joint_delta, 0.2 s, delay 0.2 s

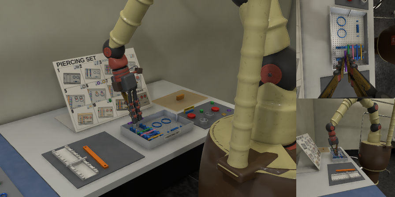R joints -19 26 33 87 -9 50 -74, 523 135 74, -21 -20 -96, -96 -14 24, 7. Torso joints 298. Base. Camera -428 726 605, 77 -52 -37, -56 -83 2

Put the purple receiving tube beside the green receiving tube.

R522512506497489494485498 B500500500
